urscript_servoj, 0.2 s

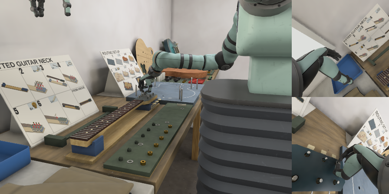R joints 15 42 -18 96 40 -82 75, 486 -368 53, 2 1 -100, 90 -43 1, 5, tips 15 25 91, 16 49 92, 6 37 55. L joints 77 75 -54 110 101 -95 82, 501 254 389, 0 0 -100, -100 0 0, 70, tips 12 2 105, 18 -80 105, 3 -81 105. Torso joints 384. Base. Camera 77 774 329, 32 -92 -24, -94 -33 0
servoj([0.2605, 0.7305, -0.3196, 1.6759, 0.6899, -1.4287, 1.3137]) # right
rq_move(239) # right
set_thumb([0.015, 0.025, 0.091]) # right
set_index([0.016, 0.049, 0.092]) # right
set_middle([0.006, 0.037, 0.055]) # right
servoj([1.3465, 1.3151, -0.9378, 1.9201, 1.7682, -1.6516, 1.4286]) # left
rq_move(34) # left
set_thumb([0.012, 0.002, 0.105]) # left
set_index([0.018, -0.080, 0.105]) # left
set_middle([0.003, -0.081, 0.105]) # left
set_torso([0.384])
set_base([0.000, 0.000, 0.0000])

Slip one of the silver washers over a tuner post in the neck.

servoj([0.2630, 0.7385, -0.3400, 1.6613, 0.6819, -1.4037, 1.3209]) # right
rq_move(255) # right
set_thumb([0.015, 0.030, 0.089]) # right
set_index([0.016, 0.044, 0.090]) # right
set_middle([0.006, 0.037, 0.054]) # right
servoj([1.3440, 1.3145, -0.9383, 1.9207, 1.7654, -1.6496, 1.4284]) # left
set_index([0.017, -0.080, 0.105]) # left
set_torso([0.385])
set_base([0.000, 0.000, -0.0001])
